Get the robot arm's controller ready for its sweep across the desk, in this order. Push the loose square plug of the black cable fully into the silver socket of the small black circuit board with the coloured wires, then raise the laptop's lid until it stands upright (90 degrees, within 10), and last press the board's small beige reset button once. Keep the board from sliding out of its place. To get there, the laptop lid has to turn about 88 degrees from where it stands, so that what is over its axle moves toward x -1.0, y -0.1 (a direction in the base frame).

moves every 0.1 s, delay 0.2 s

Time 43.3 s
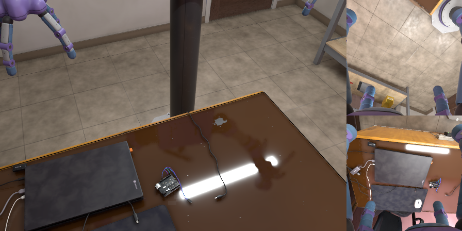C546 R405622432500600500596500473195t500390679i609500679m500609679r391500679 L637622494500600500402500478195t500610679i610500679m500390679r390500679

hold
Rt500509504i495500502m500495502r505500502
Rt500544512i477502509m500477509r523501509
Rt500583508i450504512m499450512r550502512
Rt500608487i440505509m499440509r560503509
Rt500591472i445504502m499446503r555503502
Rt500551475i468502499r533502499
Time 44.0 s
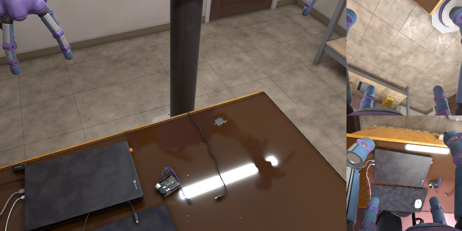C546 R405622432500600500596500473105t500453691i578503690m500578690r422501690 L637622494500600500402500478195t500610679i610500679m500390679r390500679

Ri492500500m500491500r507501500
Rt500506495i498499499m500498499r501500499
Rt500496504i493498490m500494490r507499490
Rt500485511i487496469m501489469r515497468
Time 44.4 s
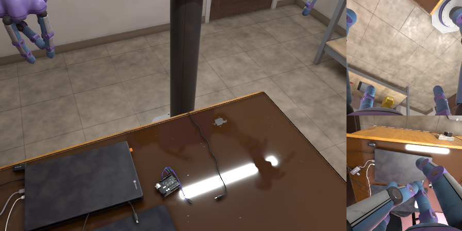C546 R405622432500600500596500473000t500523664i538505690m499538691r462504690 L637622494500600500402500478195t500610679i610500679m500390679r390500679

Rt500479513i496496450m501496449r505497450
Rt500483510i505497457m501503456r494498457
Rt500490506i511499473m501500469r488499474
Rt500495503i505499490m500506493
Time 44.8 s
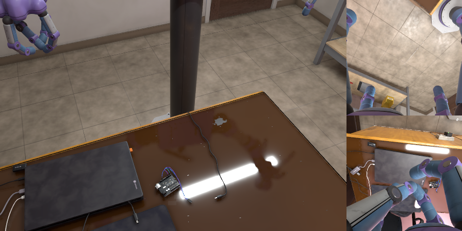C546 R405622432500600500596500473000t500513672i523501660m499530664r478501659 L637622494500600500402500478195t500610679i610500679m500390679r390500679

Ri504500496m500505496r496500496
Rm500504497
R501504496499500498500t500499500 L495499500498500502500
R503510491497499495500 L488498501495501504500
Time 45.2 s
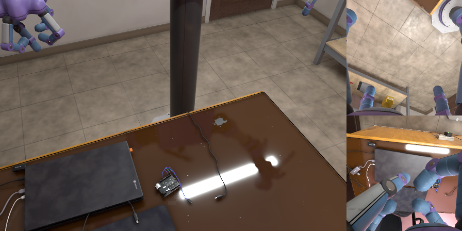C546 R405622432500600500596500473012t500501678i532500633m500533635r466500633 L637622494500600500402500478195t500610679i610500679m500390679r390500679

R505518484494499491500 L479500501493502507500
R506524478491499488500 L471505500491503510500
R507530475490499486500 L468515496491503513500
R509533475490500485500 L470525492492503515500
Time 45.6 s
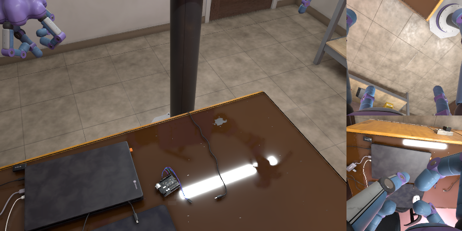C546 R406626428507600496596492474015t500500678i534500632m500534632r466500632 L632622494494600494402493480195t500610679i610500679m500390679r390500679

R509534475489500485500 L473533490493503515500
R508535477488500486500 L475536488493503515500
R508535479488501486500 L476538489493502515500
R508536480488502486500 L477540490494501514500
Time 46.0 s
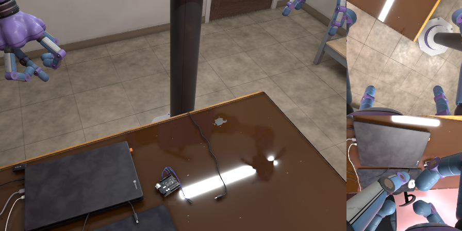C546 R410640417528594483592469477015t500500678i534500632m500534632r466500632 L618632491474595483405472486195t500610679i610500679m500390679r390500679

R508533482488502487500 L478538491494501513500
R508529487489502489500 L481533492494501511500
R508526489490502491500 L484529493495500510500
R507521491492503493500 L486525496495499508500
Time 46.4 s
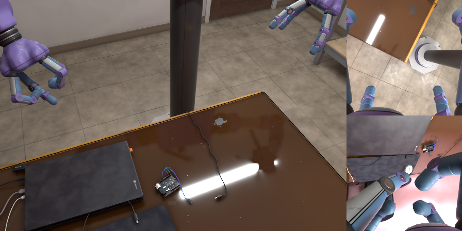C546 R415655408547582466583446483015t500500679i534500632m500534632r466500632 L606649486453584475414449493195t500610679i610500679m500390679r390500679

R504517493494503494500 L487520498496499507500
R503514495494502495500 L488518499496500506500
R502514496494502495500 L488517499496500506500
R502514497495502496500 L488518499496499506500
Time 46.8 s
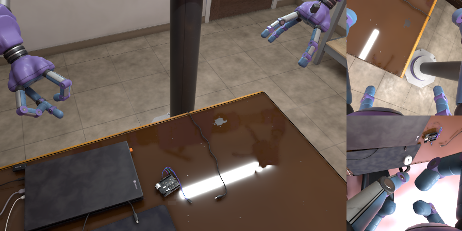C546 R417663405553573457576437486015t500500679i534500632m500534632r466500632 L601658485444577470420440496195t500610679i610500679m500390679r390500679

R504517497494503495500 L485522500496498507500
R508521498492505494500 L481527501495498509500
R510524500490506493500 L479530502494498510500
R511524502490506493500 L478528501493497511500
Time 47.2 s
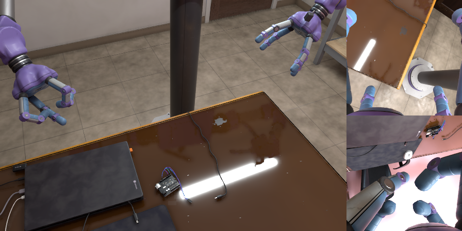C546 R419670403557564449570430490015t500500679i534500632m500534632r466500632 L594668484436568464427431499195t500610679i610500679m500390679r390500679

R510524503490507493500 L478524498493496511500
R511523504491508494500 L480519494493496510500
R511521506492508496500 L484512487494497509500
R511519508493509496500 L487507481495497509500
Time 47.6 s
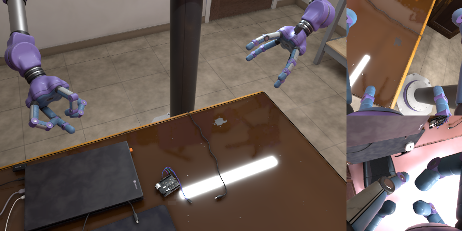C546 R423678404558552437563423494015t500500679i534500632m500534632r466500632 L585677484429554455438422504195t500610679i610500679m500390679r390500679

R511517509494509497500 L487504477495498509500
R512516510494510497500 L487502473496499508500
R513514510494511498500 L486501470496499508500
R514513511496512498500 L484501466496500509500
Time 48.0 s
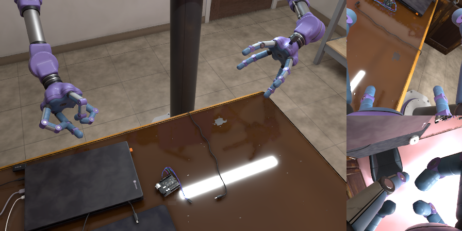C546 R428687407550540424557418495015t500500679i534500632m500534632r466500632 L578681475424538448451413509195t500610679i610500679m500390679r390500679

R515510511497514499500 L481502462497501509500
R515508507499516499500 L479503458497501509500
R513506498501517500500 L476503457497502508500
R511502486502517500500 L474502457498502507500
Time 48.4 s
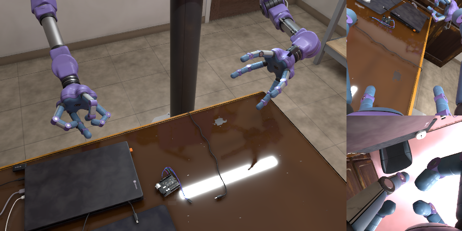C546 R433691410538534414554416491015t500500678i534500632m500534632r466500632 L572681462420526447461409514195t500610679i610500679m500390679r390500679

R512499473504515500500 L474502458498503506500
R515497466506513499500 L474502461499503506500
R518497460508510499500 L473502461499503506500
R520499456510508500500 L471501460499503505500
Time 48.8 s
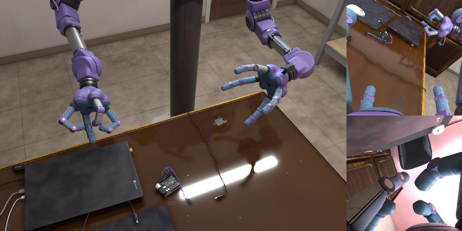C546 R437692405517536408550416476015t500500679i534500632m500534632r466500632 L561682444415514449473406519195t500610679i610500679m500390679r390500679

R522499454511505500500 L469500459499503504500
R522499454511503500500 L468500459499503504500
R521499454512502501500 L467499461500504504500
R523499454513501501500 L467498463500504503500
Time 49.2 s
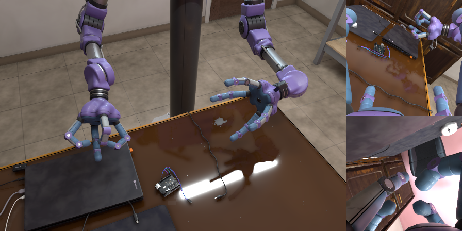C546 R446692384506549413545421458015t500500679i534500632m500534632r466500632 L546682424411505455483404523195t500610679i610500679m500390679r390500679

R524501455514501501500 L472497469500503502500
R524506458516500500500 L479498478
R523510463517500501500 L490500488501500500500
R520514468518500501500 L497501496
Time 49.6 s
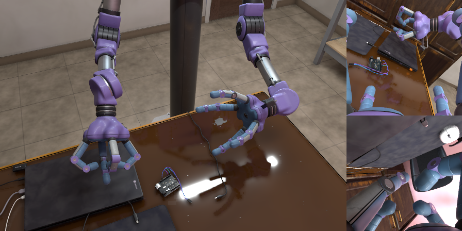C546 R455693368505563423546430445015t500500679i534500632m500534632r466500632 L534680411408499460490404524195t500610679i610500679m500390679r390500679

R518516475517500501500
R516514482516500501500 L501501500500500499500
R512511489514500502500
R509507494511499501500 L501500500
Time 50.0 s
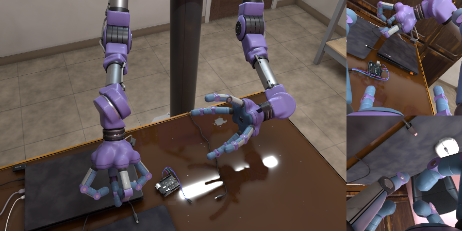C546 R464699354505580441547446430015t500500679i534500632m500534632r466500632 L531680408408499460490403524195t500610679i610500679m500390679r390500679

R505504498507500501500
hold
R500500500500500500500
hold
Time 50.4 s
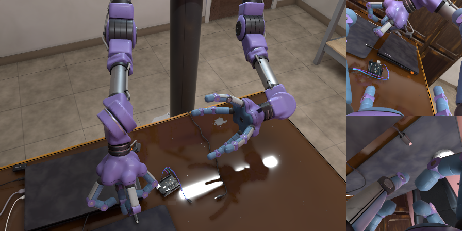C546 R469703351503589455548459422015t500500679i534500632m500534632r466500632 L531680408408500460490403524195t500610679i610500679m500390679r390500679

hold
R500507500
R499516500
R499526499
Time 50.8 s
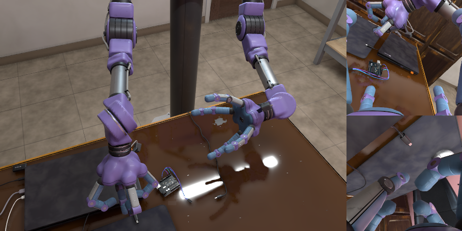C546 R469703351504589455548459423015t500500679i534500632m500534632r466500632 L531680408408500460490403524195t500610679i610500679m500390679r390500679

R499530499
R500528500
R501523500
R503518501500500500500
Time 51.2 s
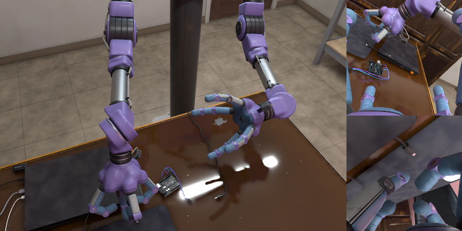C546 R468714351504589455548459423015t500500679i534500632m500534632r466500632 L531680408408500460490403524195t500610679i610500679m500390679r390500679

R505513502
R508507503502500500500
R511504505503500499500
R513501504503500499500
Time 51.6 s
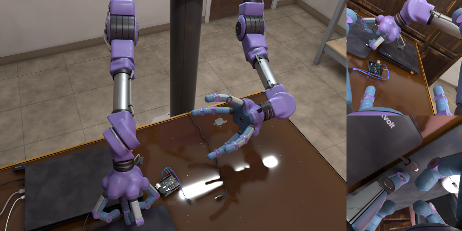C546 R469721352504589455548459423015t500500679i534500632m500534632r466500632 L531680408408500460490403524195t500610679i610500679m500390679r390500679

R513500505
R514500505502500500500
R513500507503500500500
R512499507504500499500
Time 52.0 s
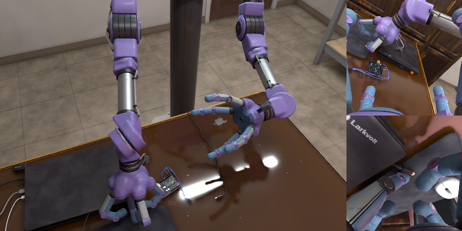C546 R475722354504591459548462421014t500501678i534500632m500534632r466500632 L531680408408500460490403524195t500610679i610500679m500390679r390500679

R512500507504500499500
R511500507504499500500
R512499508504499500500
R511500509504500500500
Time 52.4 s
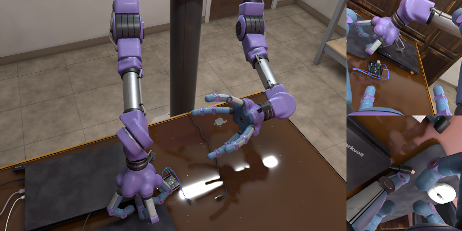C546 R480722357505593463547465419014t500501678i534500632m500534632r466500632 L531680408408500460490403524195t500610679i610500679m500390679r390500679

R510500509504500500500
R510500509505500500500
R509499510505500500500
R508497509504500500500
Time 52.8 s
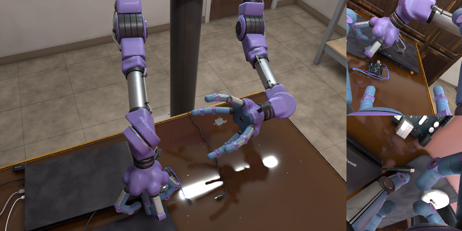C546 R484722360505595468548469418014t500500678i534500632m500534632r466500632 L531680408408500460490403524195t500610679i610500679m500390679r390500679

R506494507504500500500
R503489503
R501483500501501500500
R501479502502505498500
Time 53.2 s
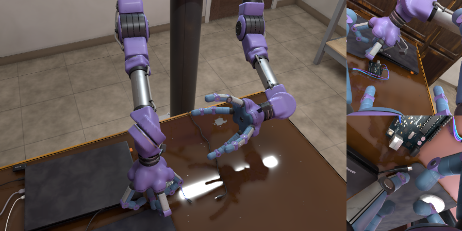C546 R488720364505596474548475416015t500500678i534500632m500534632r466500632 L531680408408500460490403524195t500610679i610500679m500390679r390500679

R502474504503509496500
R502476506503510496500
R502482506503508497500
R501491503502504498500
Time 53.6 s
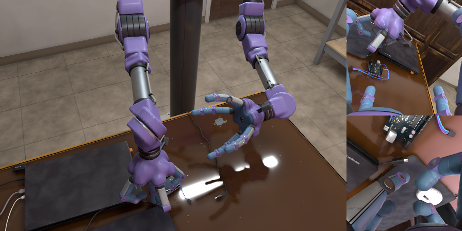C546 R489710365506597476540476411015t500500678i534500632m500534632r466500632 L531680408408500460490403524195t500610679i610500679m500390679r390500679

hold
hold
R500499500
hold
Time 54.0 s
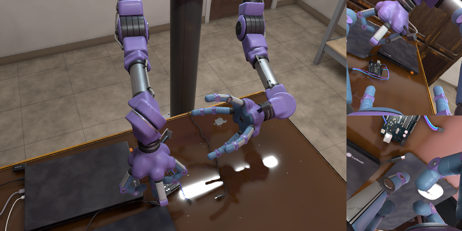C546 R489707367507597478534476409015t500500678i534500632m500534632r466500632 L531680408408500460490403524195t500610679i610500679m500390679r390500679

R500500500
Rt500499501i500500501m500500501r500500501
Rt500483507i508500516m500504514r493500516
Rt500448513i540500540m500524537r460500540
Rt500421508i583500537m500555545r421500539
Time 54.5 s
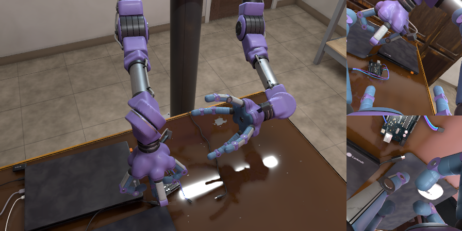C546 R489707367507597478534477409015t500500679i534500632m500534632r466500632 L531680408408500460490403524195t500610679i610500679m500390679r390500679

Rt500414494i595500510m500568530r411500515
Rt500444489i572500486r430500488
Rt500470490m500525499r463500482
Rt500489495i512500491
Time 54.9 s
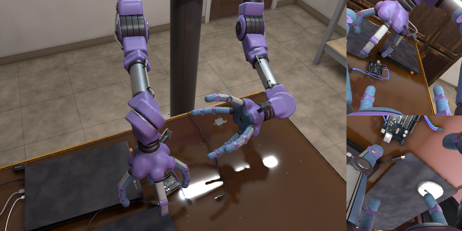C546 R489707367507597478534477409167t500409686i624500671m500596681r380500674 L531680408408500460490403524195t500610679i610500679m500390679r390500679

Rr493500494
Rt500506500i502500498m500494500
Rt500515500m500488500
Rt500513500
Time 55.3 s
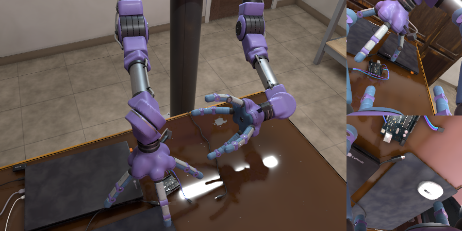C546 R489707367507597478534477409195t500391679i645500659m500610679r356500659 L531680408408500460490403524195t500610679i610500679m500390679r390500679

Rt500508499m500490499
Rt500504499m500489499
Rt500504500m500489500
Rt500505500m500488500
